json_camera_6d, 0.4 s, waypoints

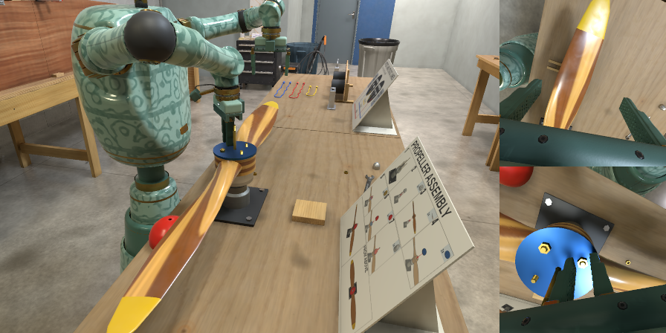R -61 -76 1004, 0 90 44, -38 -41 83, 21. L 75 -351 1306, 0 90 44, 99 6 -10, 110. Base. Camera 1433, 0 -90 -44
{"right": {"position": [-0.061, -0.076, 1.004], "rotation": [-0.925, 0.166, -0.342, -0.380, -0.411, 0.829], "gripper": 0.021}, "left": {"position": [0.075, -0.351, 1.306], "rotation": [0.118, -0.440, 0.890, 0.993, 0.056, -0.104], "gripper": 0.110}, "base": [0.000, 0.000, 0.000]}

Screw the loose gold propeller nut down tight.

{"right": {"position": [-0.061, -0.075, 1.004], "rotation": [-1.000, 0.008, -0.025, -0.026, -0.444, 0.896], "gripper": 0.007}, "left": {"position": [0.075, -0.351, 1.306], "rotation": [0.118, -0.440, 0.890, 0.993, 0.056, -0.104], "gripper": 0.110}, "base": [0.000, 0.000, 0.000]}
